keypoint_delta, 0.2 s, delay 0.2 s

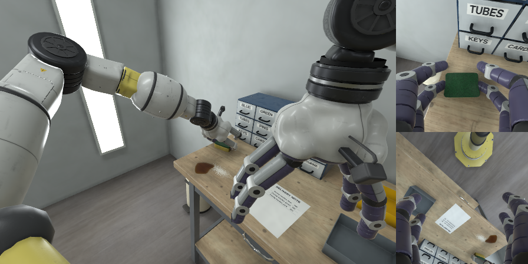R 198 314 253, 0 100 0, -99 0 13, 202, tips 29 -117 235, 29 116 235, -29 116 235, -29 -116 235. L 155 526 879, 43 71 56, 79 0 -61, 72, tips 29 49 234, 29 -48 234, -29 -53 235, -29 53 235. Camera 573, 0 48 88, 100 0 0

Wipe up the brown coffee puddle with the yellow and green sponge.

R500500500 L466469459503500497495500502t500500500i500498500m500504500r500496500
